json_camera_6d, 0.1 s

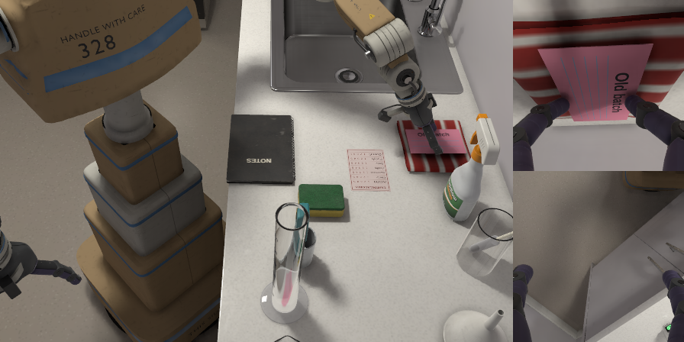R -331 201 741, 0 64 77, 72 -53 44, 126, tips 0 -74 146, 0 74 147. L 416 -79 1183, 55 54 64, 2 -77 64, 55, tips 0 35 146, 0 -37 147. Camera 1805, 0 -64 -77
{"right": {"position": [-0.331, 0.201, 0.741], "rotation": [-0.690, -0.558, 0.461, 0.724, -0.532, 0.439], "gripper": 0.126, "thumb": [0.000, -0.074, 0.146], "index": [0.000, 0.074, 0.147]}, "left": {"position": [0.416, -0.079, 1.183], "rotation": [-0.836, 0.337, 0.433, 0.019, -0.771, 0.636], "gripper": 0.055, "thumb": [0.000, 0.035, 0.146], "index": [0.000, -0.037, 0.147]}}

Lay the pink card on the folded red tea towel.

{"right": {"position": [-0.331, 0.201, 0.740], "rotation": [-0.690, -0.558, 0.462, 0.724, -0.532, 0.439], "gripper": 0.126, "thumb": [0.000, -0.074, 0.146], "index": [0.000, 0.074, 0.147]}, "left": {"position": [0.416, -0.078, 1.183], "rotation": [-0.837, 0.336, 0.432, 0.019, -0.771, 0.636], "gripper": 0.040, "thumb": [0.000, 0.033, 0.146], "index": [0.000, -0.032, 0.146]}}
